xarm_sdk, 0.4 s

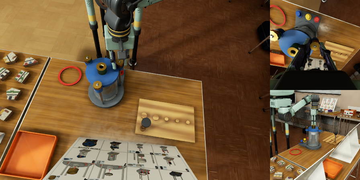R 549 87 986, 1 0 -100, -22 98 0, 27. Base. Camera 883 134 1457, -43 4 -90, -8 99 8
arm.set_servo_cartesian([549.1, 86.7, 985.7, -179.8, 0.4, -167.2])
arm.set_gripper_position(195)
base.move(0.0, 0.0, 0.0)

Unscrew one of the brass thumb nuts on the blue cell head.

arm.set_servo_cartesian([546.3, 86.7, 987.7, -179.9, 0.2, -123.4])
arm.set_gripper_position(139)
base.move(-0.1, 0.0, 0.0)
